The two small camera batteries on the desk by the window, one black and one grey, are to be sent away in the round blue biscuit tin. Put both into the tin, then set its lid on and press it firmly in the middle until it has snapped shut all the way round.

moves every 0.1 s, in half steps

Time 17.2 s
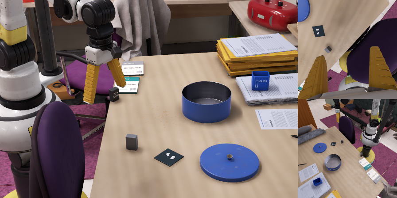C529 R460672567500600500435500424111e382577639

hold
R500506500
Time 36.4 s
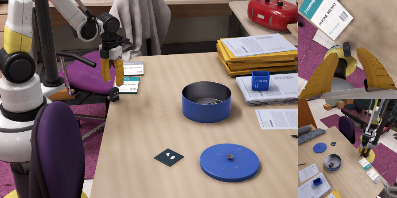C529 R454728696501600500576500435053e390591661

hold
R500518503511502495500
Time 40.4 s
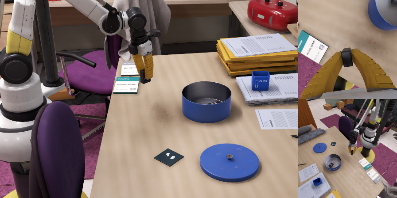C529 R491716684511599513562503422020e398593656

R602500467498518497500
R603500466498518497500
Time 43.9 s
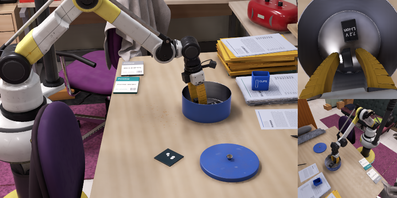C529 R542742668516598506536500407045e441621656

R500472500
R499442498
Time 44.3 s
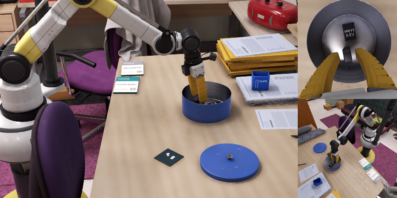C529 R542734667516599506535500406045e437616655

R509422454500512503500
R514442424501520504500
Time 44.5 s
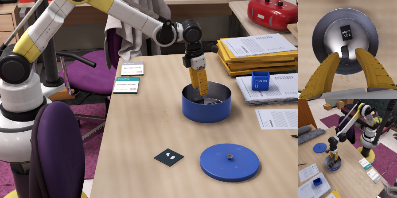C529 R542724665515599506533500406045e434613654

R520472404501524504500
R522490396501524504500
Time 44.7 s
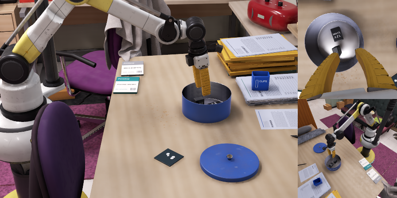C529 R544719653514599505523501403045e435614650

R521498392499524506500
R521500392499524506500
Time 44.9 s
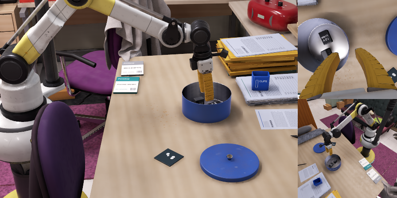C529 R546719645512599504517502401045e437616646

R522500393499524506500
R523502391499524506500
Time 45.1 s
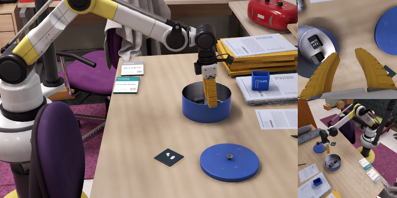C529 R549719630510599503505502400045e439619641

R521502394499522506500
R521500394499524506500
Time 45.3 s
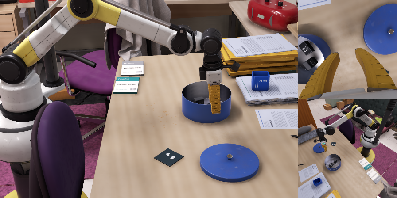C529 R551719619508600502497502400045e442623637

R521500392499524506500
R523502391498524504500
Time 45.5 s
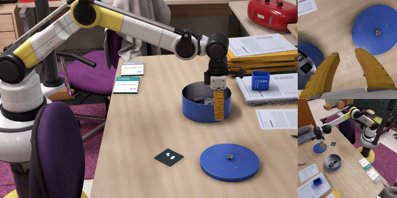C529 R553719607505600502488502401045e445629632

R521508394498524504500
R520516397498524504500
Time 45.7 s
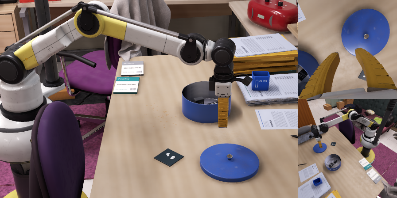C529 R556719596504600501479502402045e449636627

R520534404499522506500
R516550420498520504500
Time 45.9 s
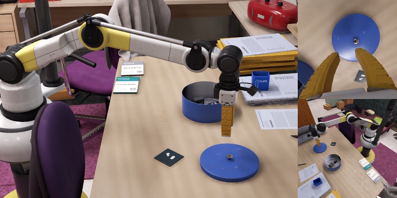C529 R558722586501600501472501404045e452646622

R510560449497514502500
R504556475498508501500
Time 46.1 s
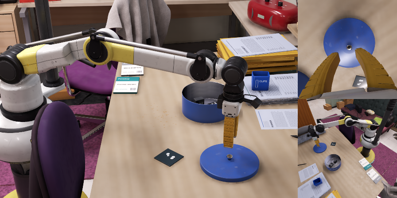C529 R559727580500600501467501406045e455656619

R503532493
hold
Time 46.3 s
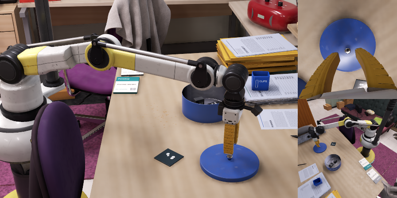C529 R559732579499600501465500407045e455660618

R501500502
hold
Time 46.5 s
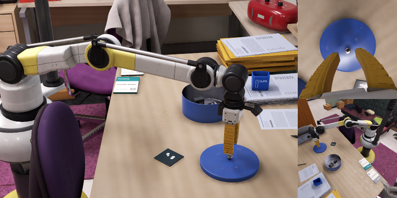C529 R559733579500600500465500406045e456660618

R500504500
R498518501
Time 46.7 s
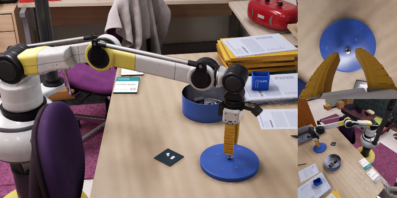C529 R559733579500600500465500406045e455660618

R497536500
R499546498
